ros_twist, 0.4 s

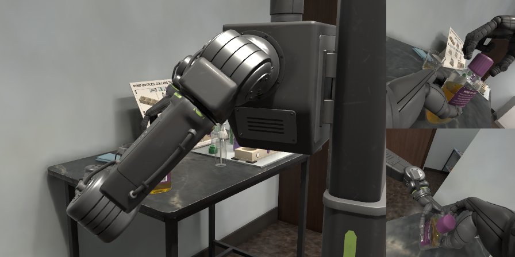R 416 -73 153, -5 6 -100, 93 36 -2, 46, tips 12 10 104, 20 68 105, 5 69 105, -8 34 56, -18 33 50. L 419 -67 61, -59 -77 -23, -79 61 -3, 38, tips 12 -13 104, 18 -64 105, 3 -64 106, -11 -64 102, -23 -61 92. Base. Camera -190 805 397, 48 -85 -20, -87 -49 -1

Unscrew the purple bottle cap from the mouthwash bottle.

right_twist: {linear: {x: 0.000, y: 0.002, z: 0.000}, angular: {x: -0.04, y: 0.11, z: -1.84}}
right_gripper: {position: 0.046}
right_thumb: {thumb_x: 0.000, thumb_y: 0.000, thumb_z: 0.000}
right_index: {index_x: 0.000, index_y: 0.000, index_z: 0.000}
right_middle: {middle_x: 0.000, middle_y: 0.000, middle_z: 0.000}
right_ring: {ring_x: 0.000, ring_y: 0.000, ring_z: 0.000}
right_little: {little_x: 0.000, little_y: 0.000, little_z: 0.000}
left_twist: {linear: {x: 0.000, y: 0.001, z: 0.000}, angular: {x: 0.00, y: 0.00, z: 0.00}}
left_gripper: {position: 0.023}
left_thumb: {thumb_x: 0.006, thumb_y: -0.022, thumb_z: -0.025}
left_index: {index_x: 0.000, index_y: 0.015, index_z: -0.006}
left_middle: {middle_x: 0.001, middle_y: 0.008, middle_z: -0.004}
left_ring: {ring_x: 0.003, ring_y: 0.005, ring_z: -0.003}
left_little: {little_x: 0.000, little_y: 0.007, little_z: 0.000}
cmd_vel: {linear: {x: 0.000, y: 0.000}, angular: {z: 0.000}}
